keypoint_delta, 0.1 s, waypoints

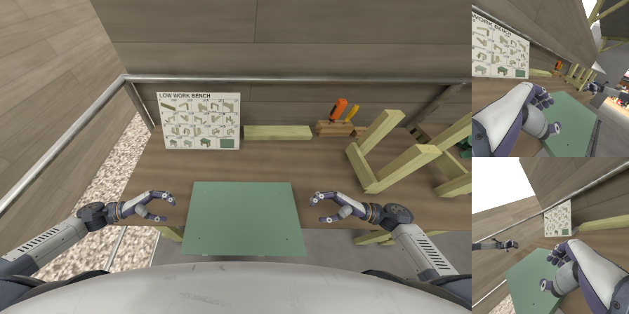R 288 551 191, -89 36 -28, -38 -23 90, 39, tips 15 20 124, 21 74 125, 4 74 125, -13 74 122, -27 77 110. L -240 552 194, 88 37 -29, -39 23 -89, 39, tips 15 -20 124, 21 -74 125, 4 -74 125, -12 -75 122, -27 -76 110. Base. Head 0 52. Camera 687, 0 79 62, 100 0 0

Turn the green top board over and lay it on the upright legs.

R505509491495479492491468498t500500500i500500500m500500500r500500500l500500500 L496509491504480492508469497t500500500i501499501m500500500l500500500 B500500500 E499500
